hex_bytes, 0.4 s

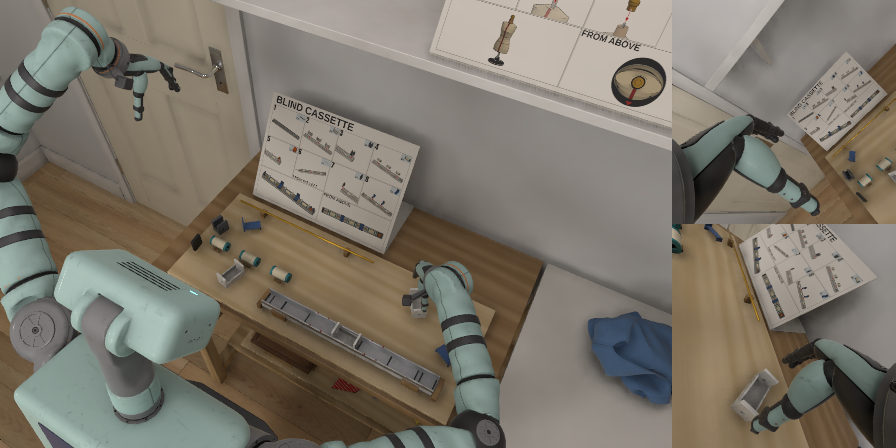R 195 1040 635, -1 100 -1, -8 1 100, 78, tips 12 -6 104, 17 83 106, 3 86 105. L -335 624 793, 0 100 0, -50 0 -87, 81, tips 13 10 103, 18 -89 104, 3 -90 105. Base. Camera 1128, 0 78 62, 100 0 0

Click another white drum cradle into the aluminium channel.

7FA7FF8397FB80380807D800800800800800800800800800800800800800800800000800800800800800800800800800800800800
